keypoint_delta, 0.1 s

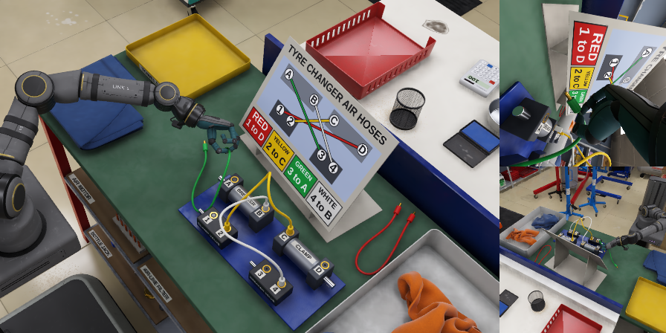R -5 1186 945, 37 52 -77, 92 -8 38, 0, tips 14 31 91, 15 46 92, 6 37 53. Base. Camera 1315, 3 80 61, 100 -4 0

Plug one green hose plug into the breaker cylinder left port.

R502506488514470489513472492t501508496i501493496m500500500
